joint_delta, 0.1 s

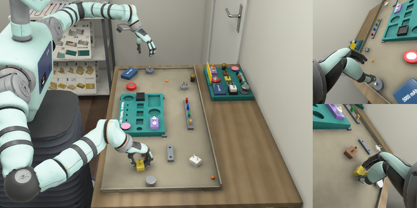R joints 29 70 -31 125 63 -75 68, 464 -267 829, 0 0 -100, 98 19 0, 23, tips 13 21 104, 18 56 105, 4 56 105. L joints 27 86 -11 113 107 -69 19, 481 344 949, 0 0 -100, -85 53 0, 49, tips 13 -8 105, 18 -70 106, 4 -70 106. Torso joints 205. Base. Camera 513 -1069 1670, 1 81 -59, 100 -2 -1

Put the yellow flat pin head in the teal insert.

R515514507513528483512485t502520494i499487496m500492497 L500500500500500500500501t500500500i500501500m500500500 B500500500
